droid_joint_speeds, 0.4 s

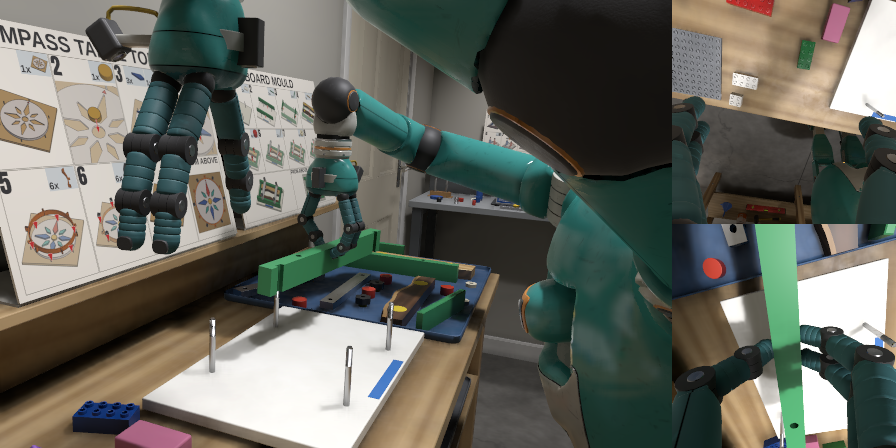R joints 110 62 -59 104 102 -104 -91, 479 -150 1011, 0 -1 -100, -94 35 0, 16, tips 0 -14 142, 12 18 145, -12 19 145. L joints 132 86 -75 89 -67 114 -52, 470 337 1149, 0 0 -100, 0 -100 0, 126, tips 0 75 145, 12 -74 147, -12 -74 147. Torso joints 409. Base. Camera 298 702 1218, 19 -96 -19, -98 -20 5

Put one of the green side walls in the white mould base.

[0.23, -0.52, -0.27, -0.51, -0.08, 0.14, -0.30, 0.99, 0.000, 0.000, 0.000, 0.000, 0.000, 0.000, 0.000, 0.000, 0.000, -0.01, 0.00, -0.01, 0.00, 0.00, -0.01, 0.00, 0.00, 0.000, 0.000, 0.000, 0.000, 0.000, 0.000, 0.000, 0.000, 0.000, 0.002, 0.000, 0.000, 0.000]
